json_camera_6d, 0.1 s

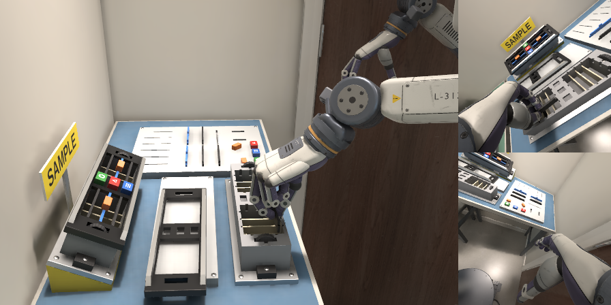R 357 -165 1110, 8 96 26, -97 2 24, 96, tips 15 -12 123, 21 106 124, 4 106 125, -13 107 122, -28 104 102. L 75 94 732, -4 89 45, 100 2 3, 0, tips 15 -39 124, 24 -55 125, 6 -53 124, -10 -43 56, -22 -41 51. Base. Camera 470, 1 -90 -44
{"right": {"position": [0.357, -0.165, 1.110], "rotation": [-0.221, 0.274, -0.936, -0.972, 0.022, 0.236], "gripper": 0.096, "thumb": [0.015, -0.012, 0.123], "index": [0.021, 0.106, 0.124], "middle": [0.004, 0.106, 0.125], "ring": [-0.013, 0.107, 0.122], "little": [-0.028, 0.104, 0.102]}, "left": {"position": [0.075, 0.094, 0.732], "rotation": [-0.018, -0.453, 0.891, 0.999, 0.024, 0.032], "gripper": 0.000, "thumb": [0.015, -0.039, 0.124], "index": [0.024, -0.055, 0.125], "middle": [0.006, -0.053, 0.124], "ring": [-0.010, -0.043, 0.056], "little": [-0.022, -0.041, 0.051]}, "base": [0.000, 0.000, 0.000]}

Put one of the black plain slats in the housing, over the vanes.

{"right": {"position": [0.357, -0.165, 1.110], "rotation": [-0.221, 0.275, -0.936, -0.972, 0.022, 0.236], "gripper": 0.096, "thumb": [0.015, -0.012, 0.123], "index": [0.021, 0.106, 0.124], "middle": [0.004, 0.106, 0.125], "ring": [-0.013, 0.107, 0.122], "little": [-0.028, 0.104, 0.102]}, "left": {"position": [0.074, 0.094, 0.733], "rotation": [0.027, -0.487, 0.873, 0.999, 0.040, -0.008], "gripper": 0.000, "thumb": [0.016, -0.051, 0.120], "index": [0.022, -0.050, 0.123], "middle": [0.005, -0.046, 0.121], "ring": [-0.010, -0.042, 0.056], "little": [-0.021, -0.041, 0.052]}, "base": [0.000, 0.000, 0.000]}
